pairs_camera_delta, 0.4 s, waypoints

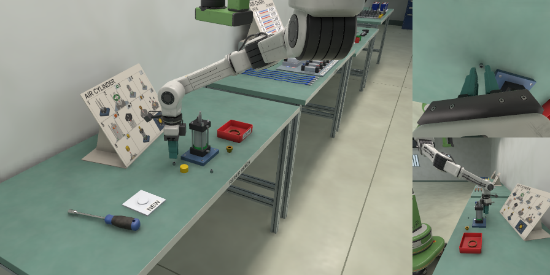R -117 57 1296, 0 89 45, 5 -45 89, 19. Base. Camera 684, 1 -89 -45

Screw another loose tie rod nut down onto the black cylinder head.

position x=+0 y=+30 z=+15 rotation rx=+0.0 ry=+0.5 rz=+0.4 | base forward=+0 left=+0 turn_left=+0.0
